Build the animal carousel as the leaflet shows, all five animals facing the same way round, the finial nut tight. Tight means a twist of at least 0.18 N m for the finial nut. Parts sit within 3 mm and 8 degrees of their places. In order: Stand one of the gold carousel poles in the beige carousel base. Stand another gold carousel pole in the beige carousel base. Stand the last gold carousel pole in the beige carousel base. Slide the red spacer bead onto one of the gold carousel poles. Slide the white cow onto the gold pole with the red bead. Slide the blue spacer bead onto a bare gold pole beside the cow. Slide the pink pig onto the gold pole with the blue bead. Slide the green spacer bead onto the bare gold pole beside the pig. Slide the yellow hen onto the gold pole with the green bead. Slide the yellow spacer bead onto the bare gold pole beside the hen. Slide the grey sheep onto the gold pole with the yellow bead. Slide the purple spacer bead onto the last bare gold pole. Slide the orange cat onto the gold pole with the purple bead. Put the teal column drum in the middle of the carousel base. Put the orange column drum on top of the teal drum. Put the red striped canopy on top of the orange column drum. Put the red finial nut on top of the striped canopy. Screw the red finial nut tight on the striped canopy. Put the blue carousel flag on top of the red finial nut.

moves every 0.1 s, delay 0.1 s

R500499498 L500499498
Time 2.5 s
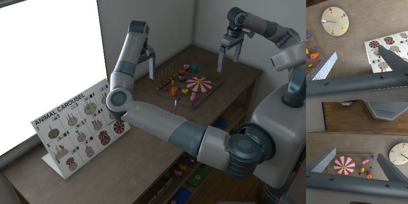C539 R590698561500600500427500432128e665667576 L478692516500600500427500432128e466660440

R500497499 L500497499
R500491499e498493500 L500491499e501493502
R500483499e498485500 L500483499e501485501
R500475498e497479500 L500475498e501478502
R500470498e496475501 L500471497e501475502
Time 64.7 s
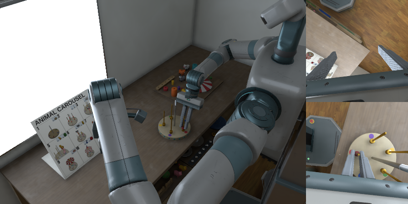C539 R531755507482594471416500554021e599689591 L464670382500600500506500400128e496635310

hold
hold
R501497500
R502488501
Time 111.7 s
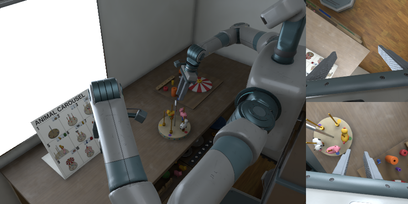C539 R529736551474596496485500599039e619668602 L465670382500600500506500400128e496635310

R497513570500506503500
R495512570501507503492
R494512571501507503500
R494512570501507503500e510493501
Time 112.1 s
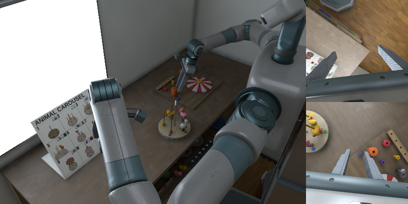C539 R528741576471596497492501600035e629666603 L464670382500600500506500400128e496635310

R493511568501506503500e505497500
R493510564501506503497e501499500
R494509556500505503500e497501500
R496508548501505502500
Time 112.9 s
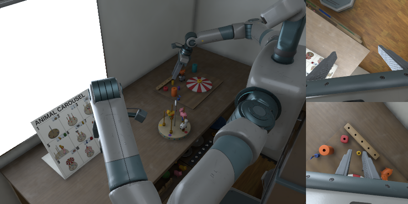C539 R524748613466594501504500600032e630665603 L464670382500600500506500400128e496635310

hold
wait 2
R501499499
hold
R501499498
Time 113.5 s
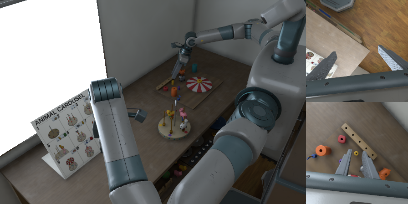C539 R524748614466594502504500600032e629665603 L464670382500600500506500400128e496635310

hold
hold
hold
R501506500
R500514500
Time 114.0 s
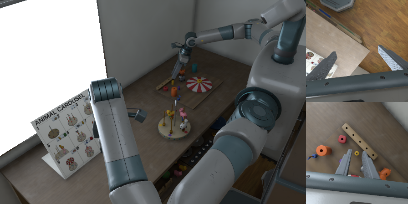C539 R524748613466594502504500600032e629665603 L464670382500600500506500400128e496635310

R500523500
R500526500
R501523501
R501516500
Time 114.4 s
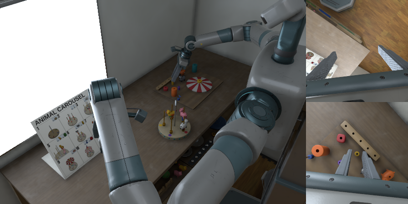C539 R523756613466594501504500600032e628669602 L464670382500600500506500400128e496635310

R501509500
R501503500500500500476
hold
hold
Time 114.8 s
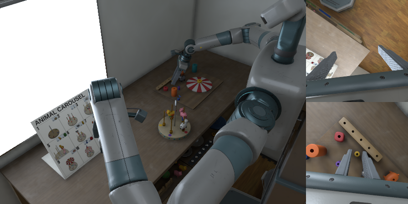C539 R524760614466594501504500600015e627670601 L464670382500600500506500400128e496635310

hold
R501497499
R501487498
R500476495500499500500
R497463484500493500500
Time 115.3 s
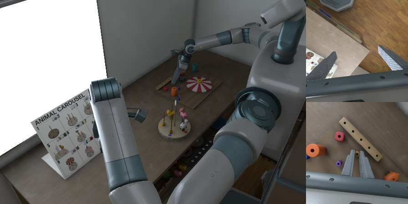C539 R524757613466594501504500600015e628669602 L464670382500600500506500400128e496635310

R493458468500485500500
R490463450500476500500
R488473436500470500500
R488480427499467500500
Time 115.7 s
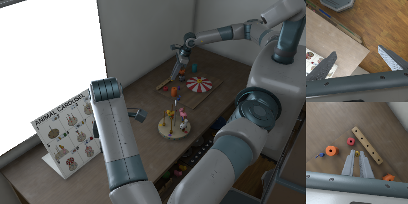C539 R521744601466594495484499599015e627665603 L464670382500600500506500400128e496635310

R488482425499466500500e474500500
R489482425499466500500e470499500
R489482426499466500500
R490483426499466499500
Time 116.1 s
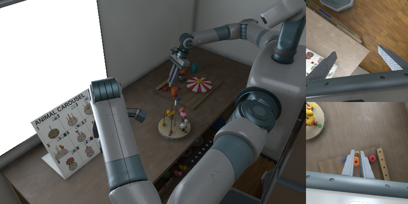C539 R516738574471594482445499583015e618665603 L464670382500600500506500400128e496635310

R489482426499466499500
R488482427500466500500
R488481427500466500500
R489481427500466500500
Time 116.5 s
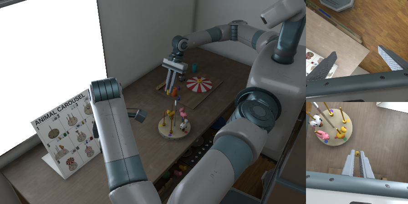C539 R512732548482594472415500553015e600667600 L464670382500600500506500400128e496635310

R490482429499467500500e439498482
R491486437499470500500
R492491448499476500500
R494501466500484500500
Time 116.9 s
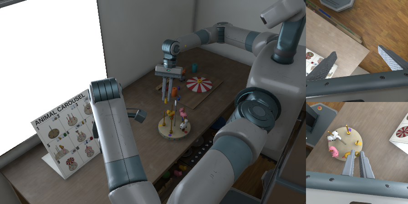C539 R508726523495594467401500516015e580666593 L464670382500600500506500400128e496635310

R497510482500492500500
R500510494
hold
hold
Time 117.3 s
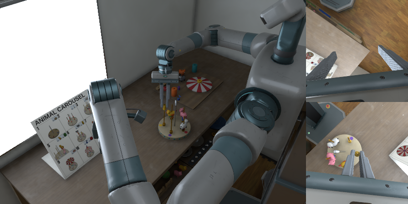C539 R507728516499594466400500505015e576668591 L464670382500600500506500400128e496635310

hold
hold
R500499500500499500500
hold
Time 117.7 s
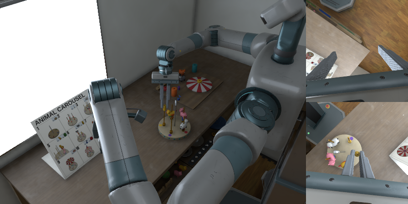C539 R507729516498594466400500505015e575668591 L464670382500600500506500400128e496635310

R501501501500500500500
R501503502
R501504502
R501505502
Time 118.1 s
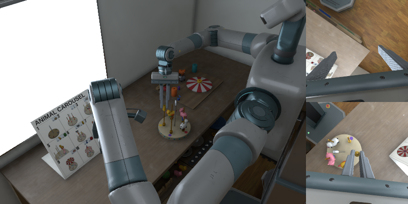C539 R506729517499594466400500505015e575669591 L464670382500600500506500400128e496635310

R501505501
R501505500
R501505500
R501504500
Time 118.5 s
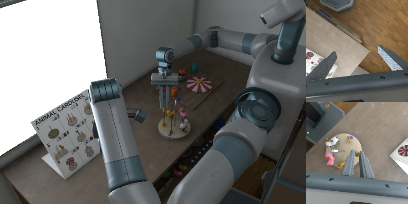C539 R506731517499594466400500505015e576670590 L464670382500600500506500400128e496635310

R501503500
hold
hold
hold
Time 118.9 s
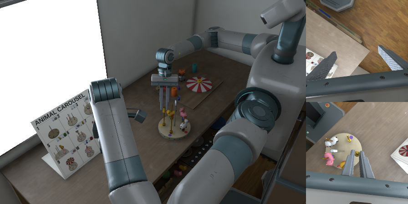C539 R506732517499594466400500505015e576670590 L464670382500600500506500400128e496635310

R501509500
R501518501
R501528501
R501532501
R502534501500501501500
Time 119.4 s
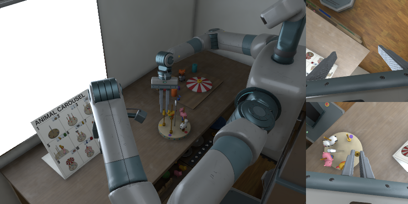C539 R506739517499594466400501505015e577675589 L464670382500600500506500400128e496635310

R502533502
R502527502
R501520501
R501512501
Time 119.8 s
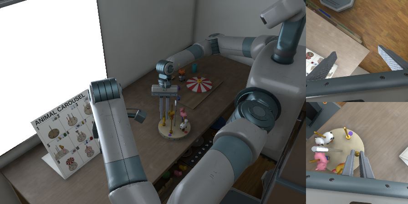C539 R506751517498594466400500506015e578680588 L464670382500600500506500400128e496635310

R501505501500500500514
R501500501500500500512
R501499500
hold
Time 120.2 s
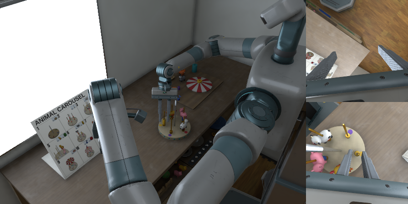C539 R506753517498594466400500506027e578681587 L464670382500600500506500400128e496635310

R501497500
R501487500
R501475502
R497461511500502500500
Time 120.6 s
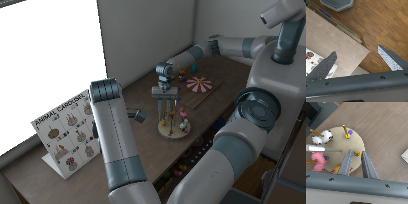C539 R506749517498594466400500506027e578679588 L464670382500600500506500400128e496635310

R494456525500505500500
R490467547500509500500
R491484564500513500500
R501497574500515500500e535487518
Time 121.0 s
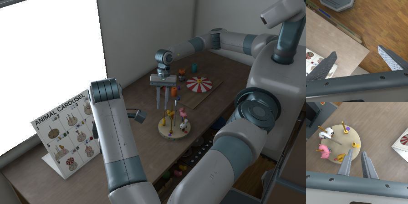C539 R503737532495594467401500515027e582672593 L464670382500600500506500400128e496635310

R514502575500517500500
R526503574500517500500
R533504573500517500504
R536504573500517500500
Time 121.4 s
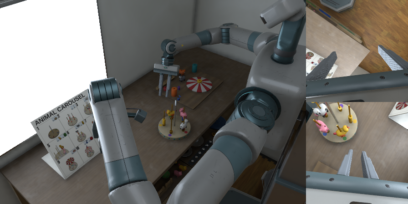C539 R510739558488594468407501536031e600668600 L464670382500600500506500400128e497635310

R535505572501518501504
R534505571501517500500
R533503570501517500503
R534504570500517500500
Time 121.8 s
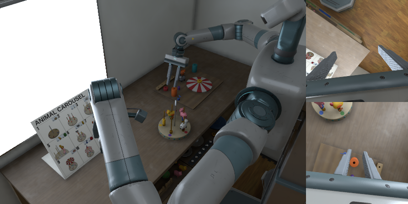C539 R522740584481594471416500555038e619665603 L464670382500600500506500400128e496635310

R535504570500518500504e535489502
R535503570500517500500
R534502568501517500500
R530504560501515500500
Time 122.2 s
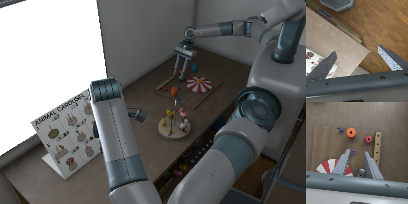C539 R534742610476594476430500572042e631662603 L464670382500600500506500400128e496635310

R525507550501513500500
R516512532501508500500
R508515517501504500504
R503512505
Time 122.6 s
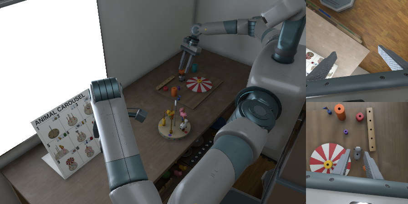C539 R540746624473594479439500579045e634662603 L464670383500600500506500400128e496635310

hold
R501500500500500500497
R501499499
hold
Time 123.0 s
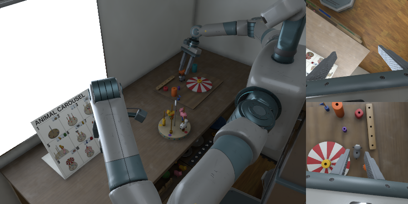C539 R541747624473594479439500580043e634663603 L464670382500600500506500400128e496635310

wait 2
R501508500500497500500
R501517500500494500500
R500526500
R500528499501497500500
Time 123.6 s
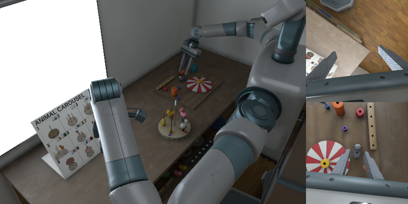C539 R541751624474594478436500577043e631666602 L464670382500600500506500400128e496635310

R500524499
R501518499
R501509500
R501503500500500500473
